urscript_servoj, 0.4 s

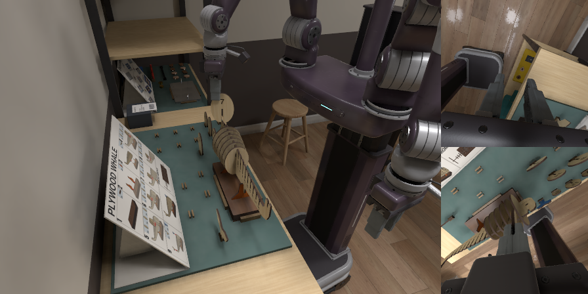R joints -8 11 25 104 -1 40 43, 410 -143 323, 0 -1 -100, -57 -82 0, 4. L joints 43 15 34 111 1 20 -135, 287 399 229, 1 -1 -100, 100 0 1, 32. Torso joints 861. Base. Camera 743 583 708, -35 -73 -59, -90 44 -1
servoj([-0.1329, 0.1856, 0.4311, 1.8180, -0.0108, 0.7038, 0.7430]) # right
rq_move(245) # right
servoj([0.7550, 0.2573, 0.5980, 1.9383, 0.0249, 0.3468, -2.3489]) # left
rq_move(169) # left
set_torso([0.861])
set_base([0.000, 0.000, 0.0000])

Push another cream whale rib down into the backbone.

servoj([-0.3888, 0.2912, 0.4047, 1.6994, -0.0069, 0.7434, 0.6813]) # right
rq_move(255) # right
servoj([0.7553, 0.2573, 0.5980, 1.9384, 0.0267, 0.3472, -2.3509]) # left
set_base([0.000, 0.000, -0.0004])
